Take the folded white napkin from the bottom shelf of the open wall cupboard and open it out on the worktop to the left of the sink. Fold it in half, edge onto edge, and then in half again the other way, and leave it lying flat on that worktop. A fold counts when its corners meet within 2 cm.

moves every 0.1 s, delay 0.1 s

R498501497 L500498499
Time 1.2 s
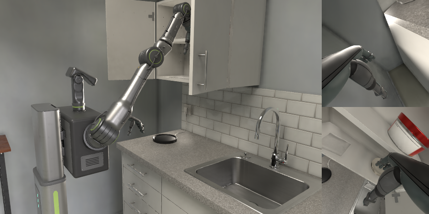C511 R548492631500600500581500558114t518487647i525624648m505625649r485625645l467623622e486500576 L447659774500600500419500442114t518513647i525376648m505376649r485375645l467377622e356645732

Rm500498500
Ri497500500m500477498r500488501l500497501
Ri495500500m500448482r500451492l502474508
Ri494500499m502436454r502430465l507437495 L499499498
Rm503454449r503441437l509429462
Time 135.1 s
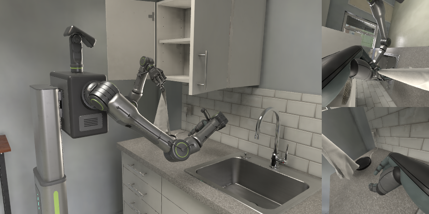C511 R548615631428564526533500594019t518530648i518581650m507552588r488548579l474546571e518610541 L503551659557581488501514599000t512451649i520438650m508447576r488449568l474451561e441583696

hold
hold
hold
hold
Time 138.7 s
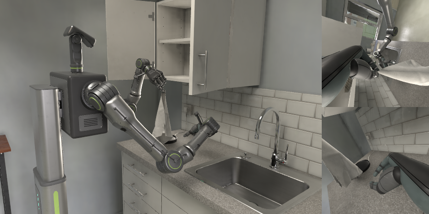C511 R541617630430558541550498587009t518537647i519574649m507551587r488548578l475547570e509620531 L503553660560580498484514598000t512451649i520438650m508447576r488449568l474451561e440587694

R480505496503513506500m500500502 L499507503500481497500
R480505496504513505500i500501500 L498506503500483498500
R481505496504513505500 L498504502500487498500
R482505496504512505500 L498503501500491499500
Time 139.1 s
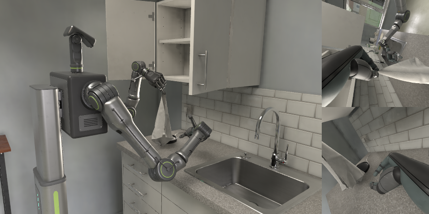C511 R534619629434551555563499578010t518536648i518575649m508552589r488548579l475546571e500627525 L504556662562578512462516591000t512451649i520438650m508447576r488449568l474451561e439593689

R486503497
hold
hold
R498499501500501501500
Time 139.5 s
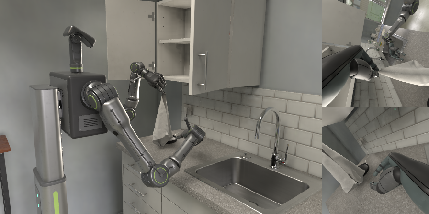C511 R531620629437547562570499572010t518536648i518575649m508552589r488548579l475546571e493632520 L503557662561577516457516589000t512451649i520438650m508447576r488449568l474451561e439595686

hold
L498499500
hold
R499499500
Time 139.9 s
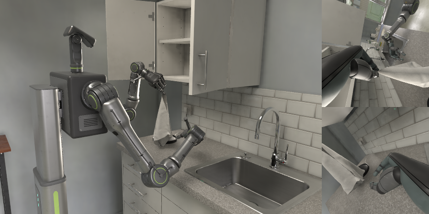C511 R531620629437547562570500571010t518536648i518575649m508552589r488548579l475546571e492632520 L504557662561577516457516589000t512451649i520438650m508447576r488449568l474451561e440595686

hold
hold
hold
hold
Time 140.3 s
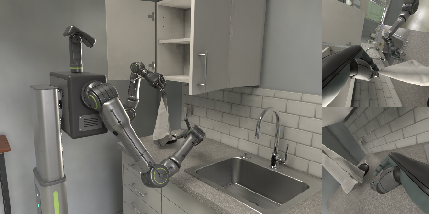C511 R531620629437547562570500571010t518536648i518575649m508552589r488548579l475546571e492632520 L504557662561577516457516589000t512451649i520438650m508447576r488449568l474451561e440595686

hold
hold
hold
hold
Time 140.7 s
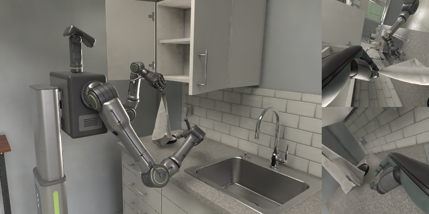C511 R531620629437547562570500571010t518536648i518575649m508552589r488548579l475546571e493632520 L504557662561577516457516589000t512451649i520438650m508447576r488449568l474451561e440595686

hold
hold
hold
hold
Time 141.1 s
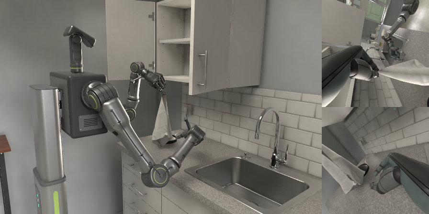C511 R531620629437547562570500571010t518536648i518575649m508552589r488548579l475546571e493632520 L504557662561577516457516589000t512451649i520438650m508447576r488449568l474451561e440595686

hold
hold
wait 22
R499504502 L498505502498501498500
R499509504 L497510503497503497500
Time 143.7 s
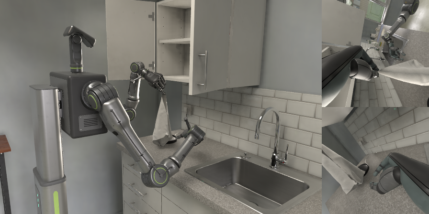C511 R531620629437547562570500571010t518536648i518575649m508552589r488548579l475546571e493632520 L504557662561577516457516589000t512451649i520438650m508447576r488449568l474451561e440595686

R499514505 L496515504495504496500
R499515506 L495517504495505496500
R499516506 L496517503494505496500
R499514506 L496516503495505497500
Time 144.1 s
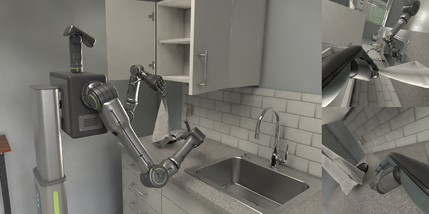C511 R531623630437547562570500571010t518536648i518575649m508552589r488548579l475546571e491633522 L503560662564576511460520589000t512451649i520438650m508447576r488449568l474451561e435601687

R499510504 L497511502496503498500
hold
hold
hold
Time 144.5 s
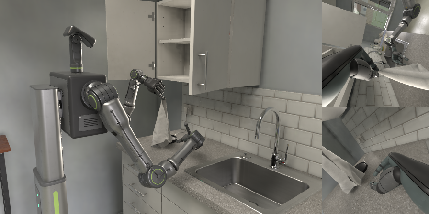C511 R531628632437546562570500571010t518536648i518575649m508552589r488548579l475546571e489634524 L503565663567574504465527590000t512451649i520438650m508447576r488449568l474451561e430606688

hold
hold
hold
hold
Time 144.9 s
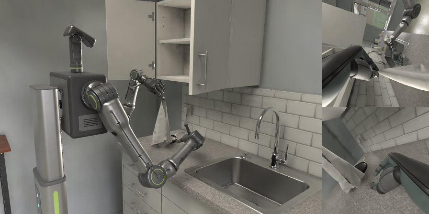C511 R531628632437547562570500571010t518536648i518575649m508552589r488548579l475546571e489634524 L503565663567574504465527590000t512451649i520438650m508447576r488449568l474451561e429606688

hold
hold
hold
hold
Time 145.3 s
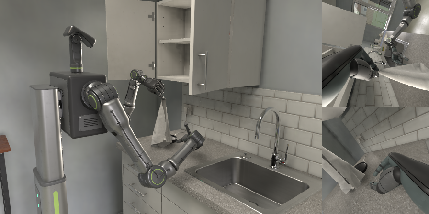C511 R531628632437547562570500571010t518536648i518575649m508552589r488548579l475546571e489634524 L503565663567574504465527590000t512451649i520438650m508447576r488449568l474451561e429606688

hold
hold
hold
hold
hold
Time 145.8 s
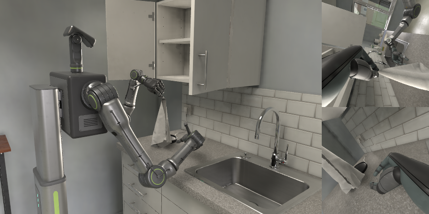C511 R531628632437547562570500571010t518536648i518575649m508552589r488548579l475546571e489634524 L503565663567574504465527590000t512451649i520438650m508447576r488449568l474451561e429606688

hold
hold
hold
hold
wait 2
